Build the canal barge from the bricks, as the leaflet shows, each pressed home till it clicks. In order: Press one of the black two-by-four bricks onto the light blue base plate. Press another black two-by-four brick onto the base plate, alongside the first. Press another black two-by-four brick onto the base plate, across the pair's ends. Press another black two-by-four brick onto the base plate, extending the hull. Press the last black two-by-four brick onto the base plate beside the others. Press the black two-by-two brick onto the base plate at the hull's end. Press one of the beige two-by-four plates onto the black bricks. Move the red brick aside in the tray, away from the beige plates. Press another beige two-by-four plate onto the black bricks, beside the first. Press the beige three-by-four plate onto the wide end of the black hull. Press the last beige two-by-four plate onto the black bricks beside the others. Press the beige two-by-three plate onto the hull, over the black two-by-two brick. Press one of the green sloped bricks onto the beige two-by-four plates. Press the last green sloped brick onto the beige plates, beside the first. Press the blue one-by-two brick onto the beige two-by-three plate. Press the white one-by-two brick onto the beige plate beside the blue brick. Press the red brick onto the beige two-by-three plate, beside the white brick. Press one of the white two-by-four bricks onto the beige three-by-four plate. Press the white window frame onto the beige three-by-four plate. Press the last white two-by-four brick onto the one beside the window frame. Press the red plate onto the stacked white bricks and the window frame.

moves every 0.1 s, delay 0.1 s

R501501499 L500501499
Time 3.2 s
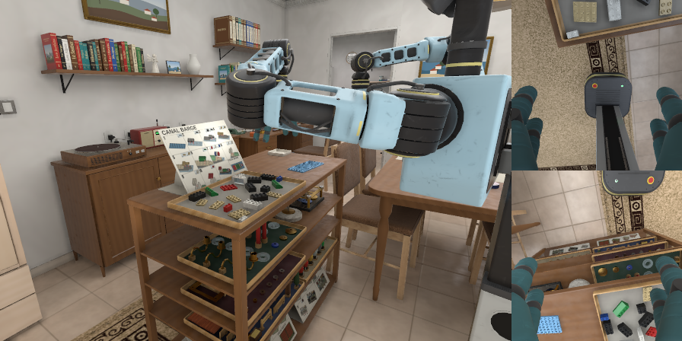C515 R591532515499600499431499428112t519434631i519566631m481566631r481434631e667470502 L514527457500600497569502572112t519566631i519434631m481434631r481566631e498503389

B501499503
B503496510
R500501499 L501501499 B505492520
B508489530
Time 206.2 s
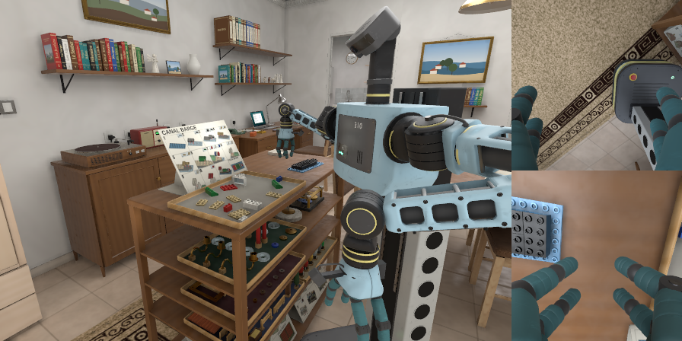C515 R534578602499600499452498412036t519474631i519526631m481526631r481474631e596554569 L546601359503600498480502598112t519566631i519434631m481434631r481566631e610527331

R469499456499474501500t500496500i500505500m500505500r500495500
R470499455499474501500m500503500
R471499454499474500500t500496500i500504500m500504500r500496500
R472499454499475500500
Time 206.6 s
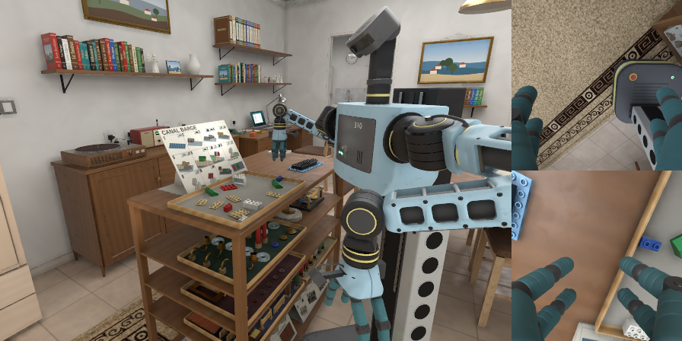C515 R524577586499600498482498402045t519469631i519531631m481530631r481469631e591553571 L546601359503600498480502598112t519566631i519434631m481434631r481566631e610527331

R473500453499475500500t500495500i500504500m500505500r500496500
R474501452499474501500
R474502450499474501500t500496500i500505500m500505500r500495500
R475501450499474501500t500497500e483491508
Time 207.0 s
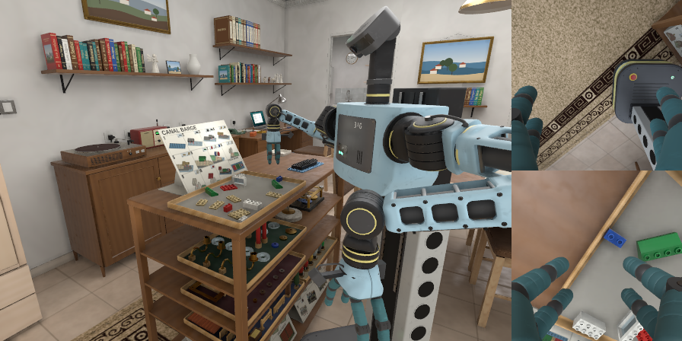C515 R517577574500600498506498400053t519465631i519534631m481534631r481466631e587552573 L546601359503600498480502598112t519566631i519434631m481434631r481566631e610527331

R475501450499474501500t500496500i500505500m500504500r500495500
R476501451499474500500m500503500
R476502450499474500500t500496500i500505500m500504500r500495500
R476502450499475501500r500497500
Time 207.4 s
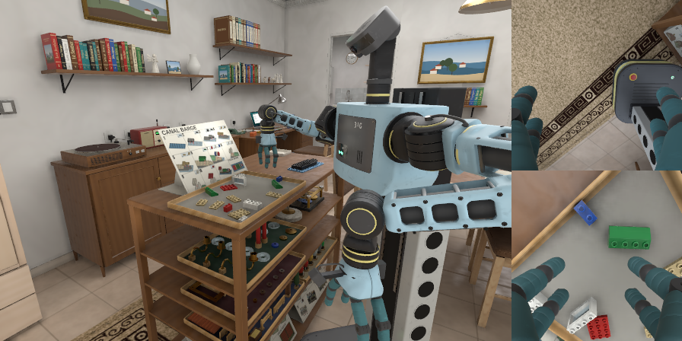C515 R510577559500600497534497406061t519461631i519538631m481538631r481461631e579548577 L546601359503600498480502598112t519566631i519434631m481434631r481566631e610526331

R477501450499475501500t500496500i500504500m500505500r500496500
R477501450499474501500i500503500
R478501450499474501500t500496500i500504500m500505500r500495500e467487503
R479502451500474501500t500497500
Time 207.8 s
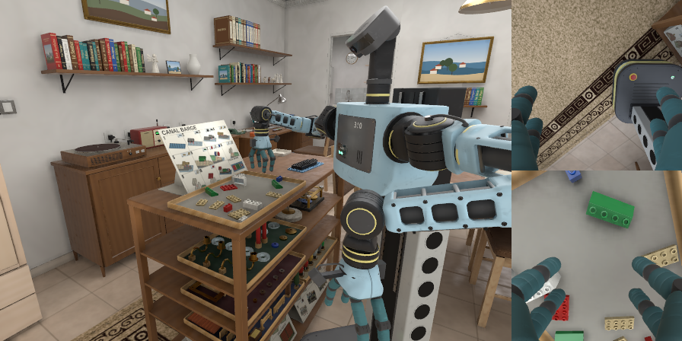C515 R503578544501600497559497419069t519457631i519542631m481543631r481458631e567542580 L546601359503600498480502598112t519566631i519434631m481434631r481566631e610526331

R479502451500474501500t500497500i500503500m500503500
R480502450499474501500
R480501449499475501500
R480502448499475501500
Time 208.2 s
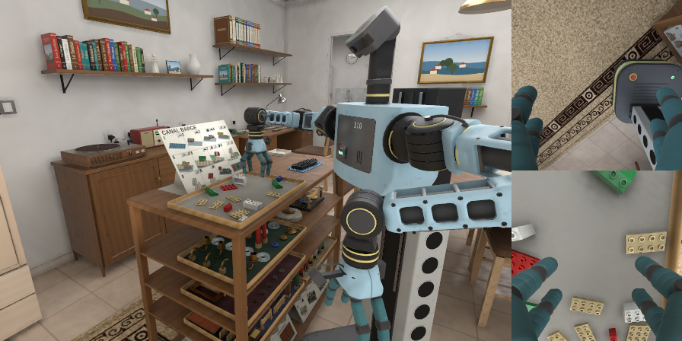C515 R497578529501600498579498439075t519454631i519545631m481546631r481455631e552534579 L546601359503600498480502598112t519566631i519434631m481434631r481566631e610527331

R480503448499475500500
R481504448499474500500
R481505447499474501500e463463476
R483505448499474501500
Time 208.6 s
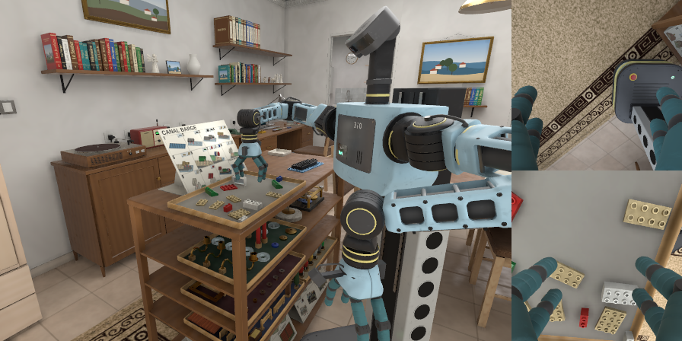C515 R492579513502600498593498463075t519454631i519546631m481546631r481454631e536520574 L546601359503600498480502598112t519566631i519434631m481434631r481566631e610527331

R485504451499474501500
R487504455499475501500e476471472
R487504458499475501500
R488505461499475501500e483478473
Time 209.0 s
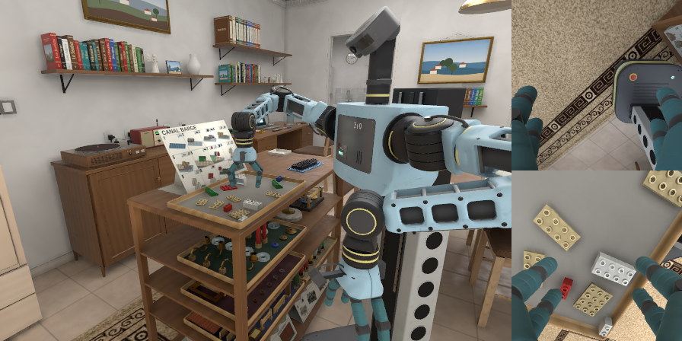C515 R488580498502600499600498490075t519454631i519546631m481546631r481454631e523508562 L546601359503600498480502598112t519566631i519434631m481434631r481566631e610527331

R489506464499474501500e486480474
R490506467499474501500
R491505470499474501500
R493506473500475501500
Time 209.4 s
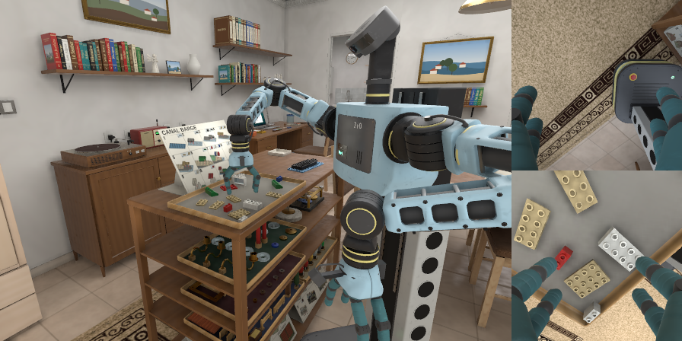C515 R485582487502600499598498518076t519454631i519546631m481546631r481454631e516501551 L546601359503600498480502598112t519566631i519434631m481434631r481566631e610526331

R493506476500475501500
R494507479500475501500
R495507482500474501500
R496508486500474501500
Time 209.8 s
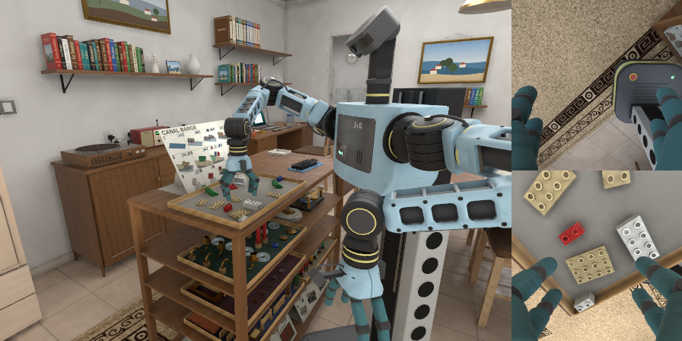C515 R484583480501600500590499544076t519454631i519546631m481546631r481454631e511500543 L546601359503600498480502598112t519566631i519434631m481434631r481566631e610526331

R496508490500475501500
R497507493500478500500
R498505496500483500500e503506510
R499504497500489500500
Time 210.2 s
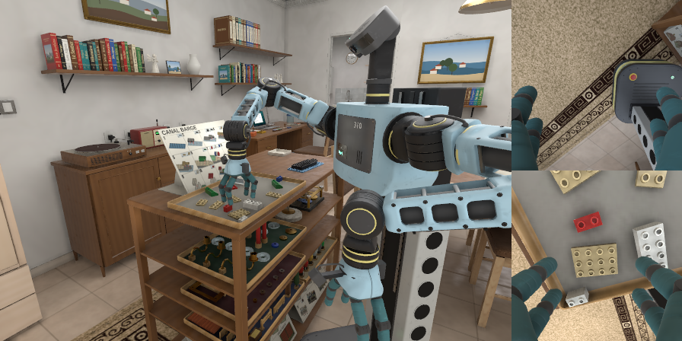C515 R483585477501600500575499566076t519454631i519546631m481546631r481454631e509501540 L546601359503600498480502598112t519566631i519434631m481434631r481566631e610526331

hold
hold
hold
hold
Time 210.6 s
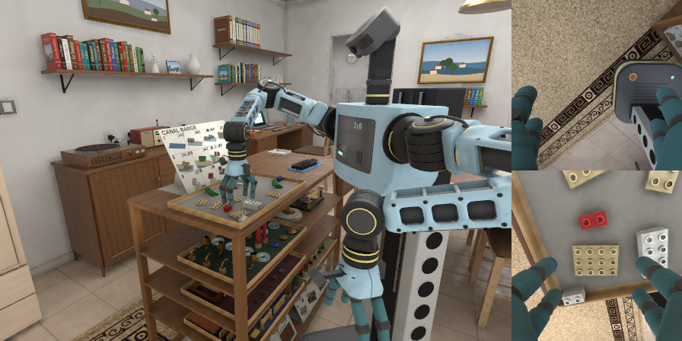C515 R483586477501600500570500571076t519454631i519546631m481546631r481454631e509502540 L546601359503600498480502598112t519566631i519434631m481434631r481566631e610527331

hold
hold
R498502499
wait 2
R498503498t500502500i500497500m500497500r500503500
R498504498t500506500i500491500m500491500r500509500
R498507498t500502500i500497500m500497500r500503500
R498510498i500501500m500501500r500499500
R499514498t500498500
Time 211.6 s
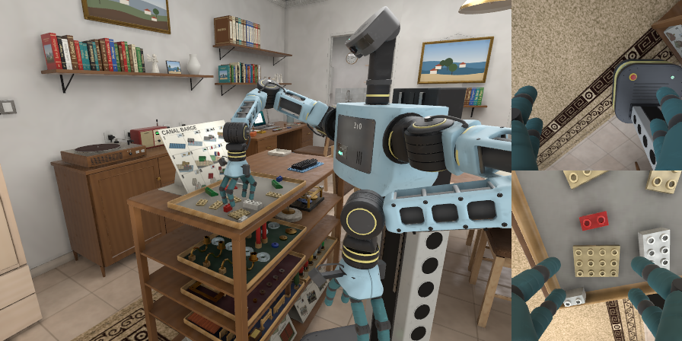C515 R483586476501600500570500571067t519458631i519541631m481541631r481459631e508503540 L546601359503600498480502598112t519566631i519434631m481434631r481566631e610527331

R499516498501499500500
R499517498
R499516498
R499517498
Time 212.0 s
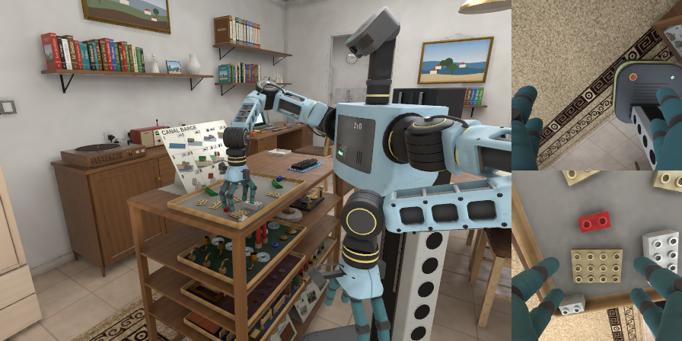C515 R483591476501600500570499572072t519456631i519544631m481544631r481456631e507504538 L546601359503600498480502598112t519566631i519434631m481434631r481566631e610527331

R499517499
R498516499
R498515499
R498512499
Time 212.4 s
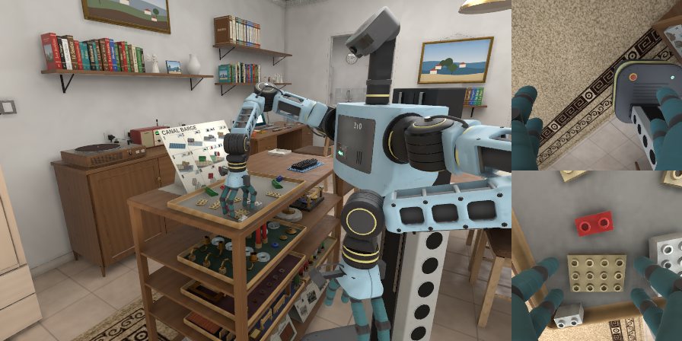C515 R483595476501600501569499572072t519456631i519544631m481544631r481456631e506506537 L546601359503600498480502598112t519566631i519434631m481434631r481566631e610527331

R499509499
hold
hold
hold
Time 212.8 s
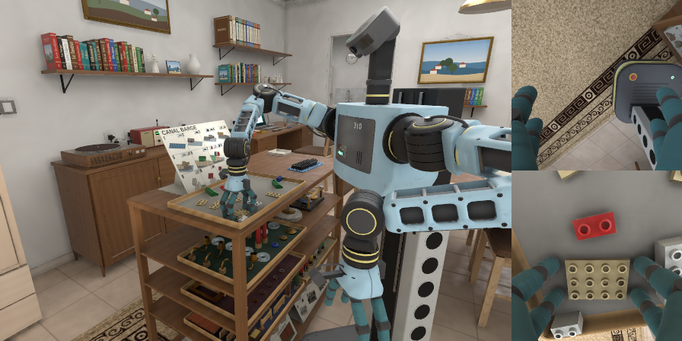C515 R483598476501600501569499572072t519456631i519544631m481544631r481456631e505507537 L546601359503600498480502598112t519566631i519434631m481434631r481566631e610527331

Rt500505500i500496500m500496500r500504500
hold
Rm500496500
R498503499t500505500i500495500m500496500r500504500
Rm500496500r500505500
Ri500495500
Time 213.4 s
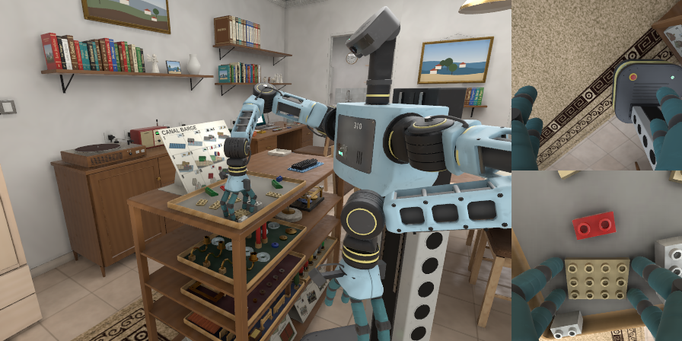C515 R483598476501600501569499572065t519460631i519541631m481540631r481459631e505507537 L546601359503600498480502598112t519566631i519434631m481434631r481566631e610527331

Rt500505499i500492499m500492499r500508499
R499503499t500514498i500479497m500480497r500520497
Rt500519496i500471494m500471493r500529494
R499502499t500511499i500483498m500482498r500517498
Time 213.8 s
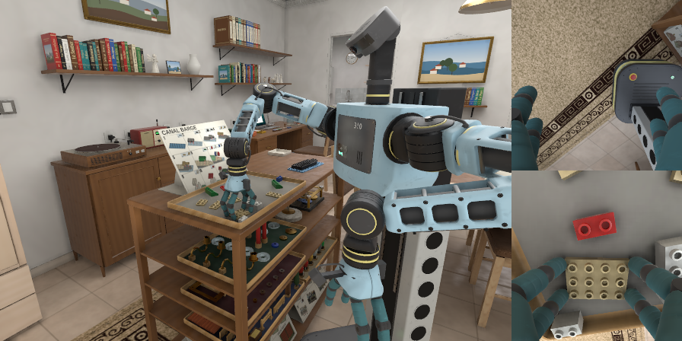C515 R483598476501600501569499572058t519464631i519538631m481537631r481463631e505507536 L546601359503600498480502598112t519566631i519434631m481434631r481566631e610527331

R499503499t500501500i500496500m500496500r500504500
R499502499t500496501i500505501m500503500r500496500
R499499499i500506501m500503500
R499497499r500497500
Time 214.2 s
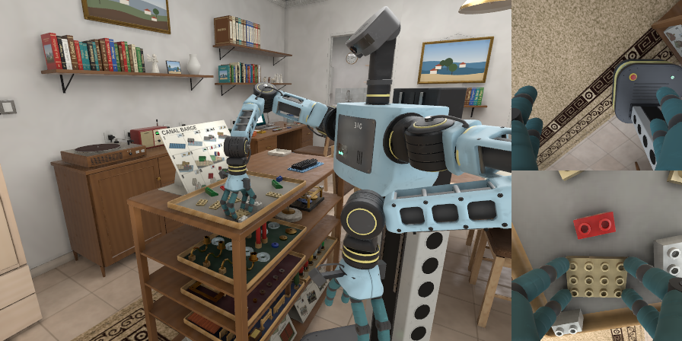C515 R483597476501600501569499572053t519466630i519534631m481535631r481465631e505506537 L546601359503600498480502598112t519566631i519434631m481434631r481566631e610527331

R499495499i500503500m500502500
R499495499i500499500m500501500r500501500
hold
R499503498
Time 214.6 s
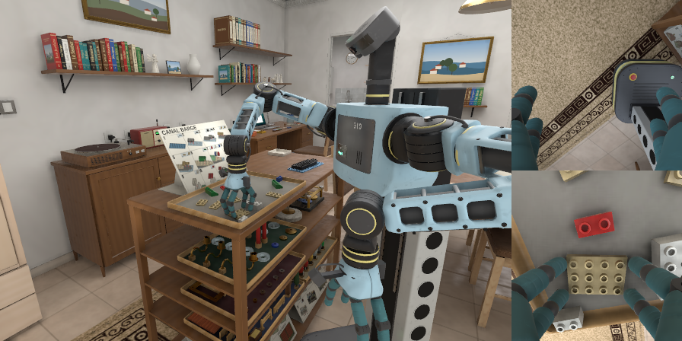C515 R483596476501600501569499572059t519464631i519538631m481537631r481462631e506506537 L546601359503600498480502598112t519566631i519434631m481434631r481566631e610527331

R499504498
hold
hold
hold
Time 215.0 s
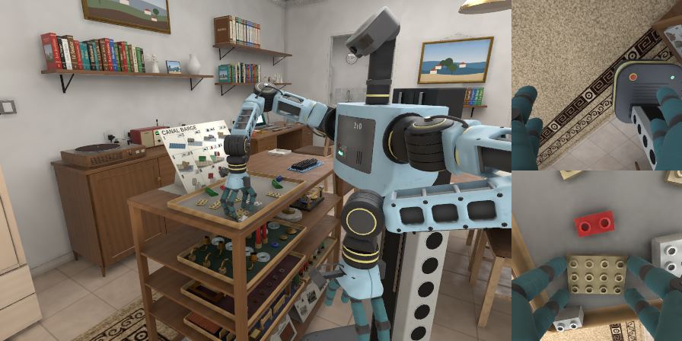C515 R483596476501600501569499572057t519464631i519537631m481537631r481463631e506506537 L546601359503600498480502598112t519566631i519434631m481434631r481566631e610527331

R499496499
R499491499
R498487499
R498485499
R498487499
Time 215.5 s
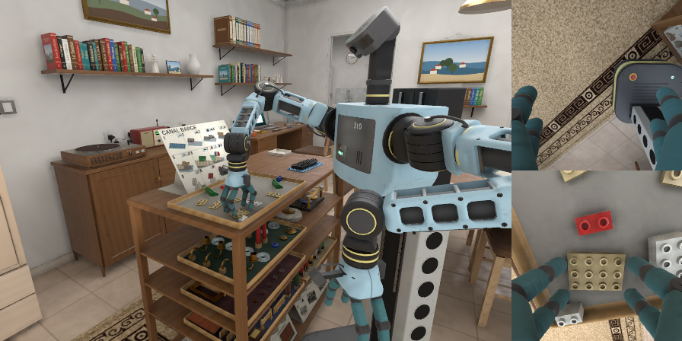C515 R483594476501600501569499572057t519464631i519537631m481537631r481463631e506505537 L546601359503600498480502598112t519566631i519434631m481434631r481566631e610527331

R499491499
R499495499
hold
hold
